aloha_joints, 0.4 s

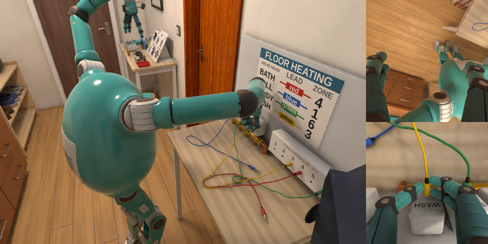R joints 90 62 -87 76 100 -78 -42, 546 -306 115, 0 0 -100, 28 96 0, 9, tips 0 -14 144, 12 11 146, -12 13 146. L joints 164 85 -114 95 -45 115 -48, 300 309 518, 0 0 -100, 0 -100 0, 126, tips 0 75 145, 12 -74 147, -12 -74 147. Torso joints 487. Base. Camera -294 -835 786, 51 66 -55, 78 -63 -3
[2.861, 1.487, -1.998, 1.661, -0.784, 2.009, -0.846, 1.00, 0.000, 0.075, 0.145, 0.012, -0.074, 0.147, -0.012, -0.074, 0.147, 1.562, 1.076, -1.513, 1.322, 1.744, -1.358, -0.737, 0.07, 0.000, -0.014, 0.144, 0.012, 0.011, 0.146, -0.012, 0.013, 0.146, 0.487, 0.000, 0.000, 0.000]

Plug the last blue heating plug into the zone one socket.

[2.860, 1.486, -1.998, 1.662, -0.783, 2.008, -0.845, 1.00, 0.000, 0.075, 0.145, 0.012, -0.074, 0.147, -0.012, -0.074, 0.147, 1.582, 1.281, -1.506, 1.634, 1.746, -1.369, -0.238, 0.18, 0.000, -0.021, 0.146, 0.012, 0.019, 0.147, -0.012, 0.019, 0.147, 0.487, 0.000, 0.000, 0.000]
